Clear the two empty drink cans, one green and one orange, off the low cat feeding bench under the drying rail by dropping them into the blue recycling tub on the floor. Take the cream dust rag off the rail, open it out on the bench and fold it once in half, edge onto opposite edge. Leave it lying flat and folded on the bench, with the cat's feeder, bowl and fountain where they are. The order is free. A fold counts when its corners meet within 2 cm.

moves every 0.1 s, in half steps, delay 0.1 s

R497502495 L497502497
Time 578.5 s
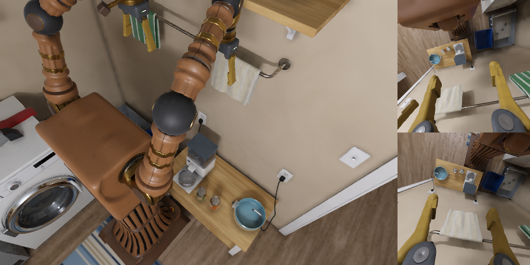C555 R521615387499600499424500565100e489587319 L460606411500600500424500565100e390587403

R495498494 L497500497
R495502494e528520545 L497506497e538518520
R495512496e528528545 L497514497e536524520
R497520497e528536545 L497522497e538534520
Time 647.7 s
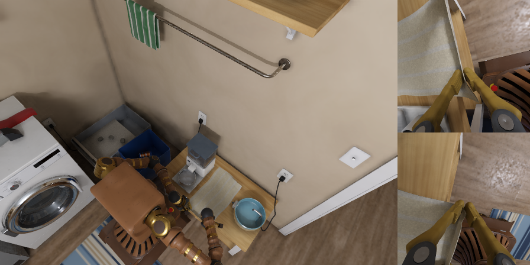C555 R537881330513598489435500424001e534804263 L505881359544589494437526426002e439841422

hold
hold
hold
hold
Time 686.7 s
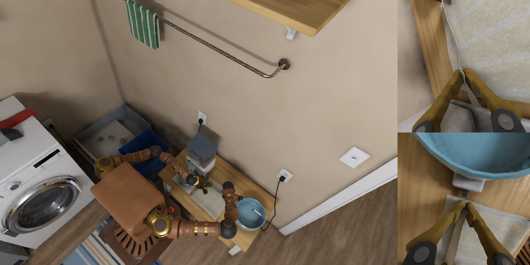C555 R573878373519598495436508424001e550791307 L542879401564575515447557437002e443823431

hold
hold
hold
hold
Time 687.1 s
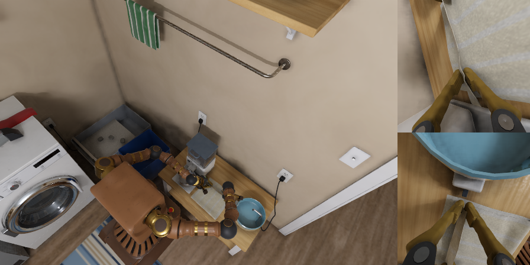C555 R573878373519598495436508424001e550791307 L542879401564575515447557437002e443823431

hold
hold
hold
hold
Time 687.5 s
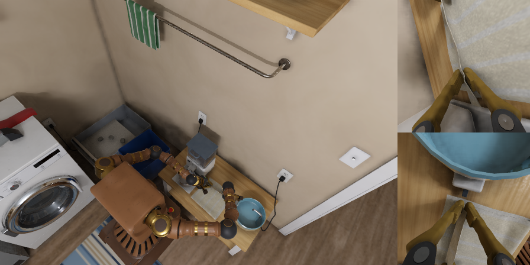C555 R573878373519598495436508424001e550791307 L542879401564575515447557437002e443823431

hold
hold
hold
hold
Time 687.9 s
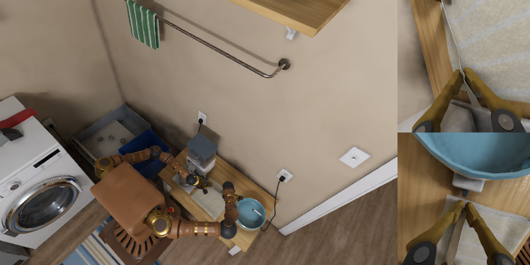C555 R573878373519598495436508424001e550791307 L542878401564575515447557437002e443823431

hold
hold
hold
hold
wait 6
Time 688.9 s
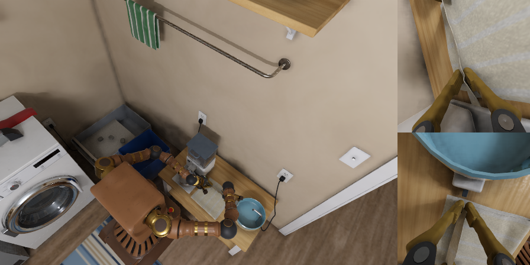C555 R573878373519598495436508424001e550791307 L542879401564575515447557437002e443823431

hold
hold
hold
hold
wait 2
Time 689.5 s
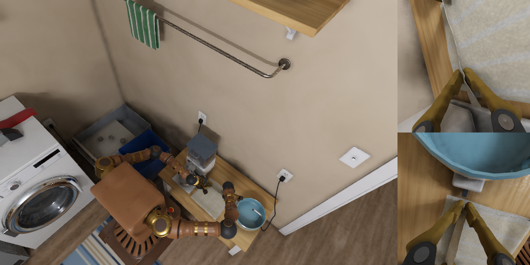C555 R573878373519598495436508424001e550791307 L542879401564575515447557437002e443823431

hold
hold
hold
hold
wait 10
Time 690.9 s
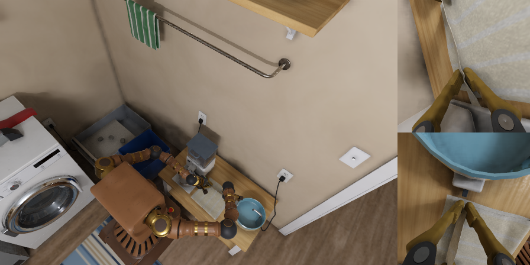C555 R573878373519598495436508424001e550791307 L542879401564575515447557437002e443823431

hold
hold
hold
hold
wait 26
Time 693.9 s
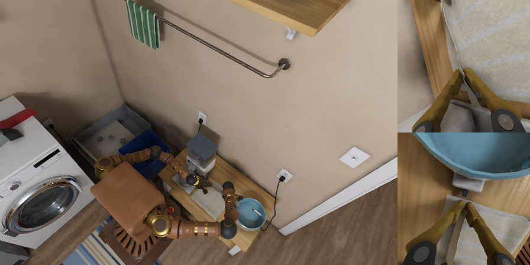C555 R573878373519598495436508424001e550791307 L542879401564575515447557437002e443823431

hold
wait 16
R500498500 L498496499
R500498500500500500515 L499492502500500500514
R501496503 L499488502
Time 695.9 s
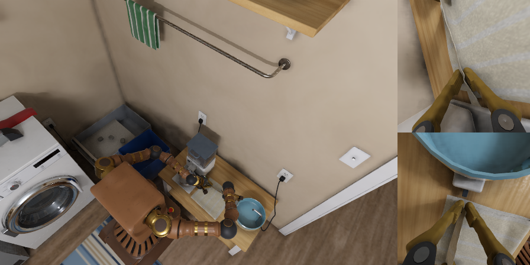C555 R573878373519598495436508424002e550791307 L542878401564575515447557437003e443823431

R501496503 L501488503
L500490500
R502498501 L500494500
R505498506 L503496505505500497500
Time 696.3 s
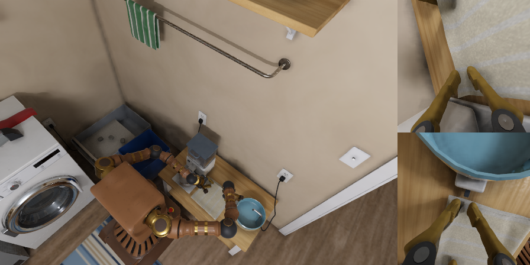C555 R574878374518598495436508424016e550791307 L543877401564575515447557437016e444822431

R511498512497500501500 L507496511508500494500e500510494
R514498517497500503500 L512496516511500491500e501514492
R515498519496502505500 L514496517514500490500
R517500520 L514496517516500488500
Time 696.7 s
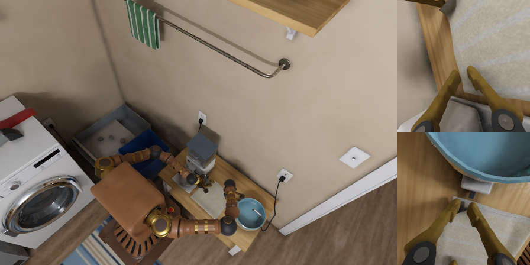C555 R575878376518598494436507424016e550791310 L544876403566573517449561439016e444822431

R516500522497500503500 L514496517517500486500
R517500520497500503500 L514496517520498483500
R515500519495500503500 L514496515523498482500
R515500519 L513496512525498481500
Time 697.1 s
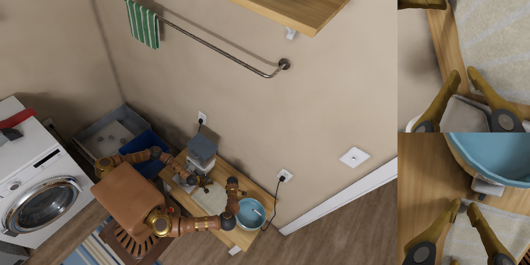C555 R579878380515599491435503424016e550791316 L547876406572564525455572447016e444823430

R513500519497500501500 L513496512525498481500
R512500516497500501500 L510496509523498482500
R510500509 L506496506517500486500
R505498506 L503496505511500491500
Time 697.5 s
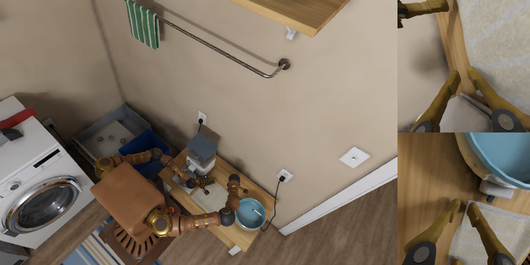C555 R581879383514598489435501424016e550792322 L550876408578552534463582457016e445825428

R502498501500500500500
hold
hold
hold
R497474497501500498503 L494484494497500501504
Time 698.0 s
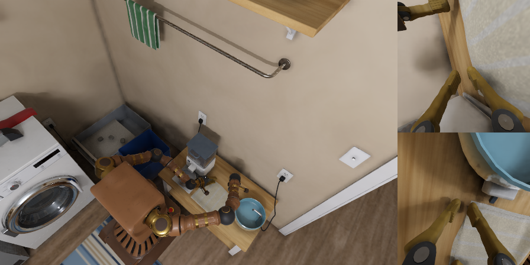C555 R582879384513599489435500424016e549792323 L550875409579549536466585460016e445826427

R495450494503500499508e500496500 L487470488494500505509
R495426494503500497500 L483454482492500506500
R495418490503500497506 L478448478491500508515
R492418485504500495500 L468440475486500510500
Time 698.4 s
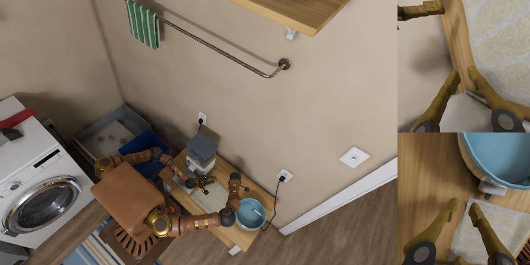C555 R582873384514599490435502424024e550790320 L549872408579551535464583458018e445824429

R491418476506500495509 L454432473484502512509
R488416465506500494500 L439420468479502514500e480466544
R485410455508500494510 L424412461476504516509e477466545
R483406448509500492500 L417406459474504517500e475462545
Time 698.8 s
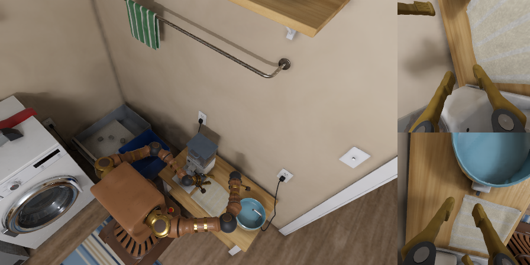C555 R580857380518598494436507424042e549783312 L540859403575560528458576450043e443817434

R483404448508500494508 L413404458473504519509e473458544
R483406448508500494500 L412404460473504519500e475460538
R484410451506500494505 L416408461476504517505e477466533
R486424458506500494500 L429422465479504514500
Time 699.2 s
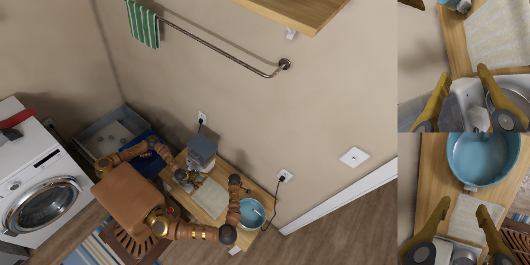C555 R578841371522598500436514424058e547780298 L526843396569571516450562440059e439810442

R488440465 L444438472484502512500
R492462479503502499500 L466462481
R495480488 L482480490494500505500
hold
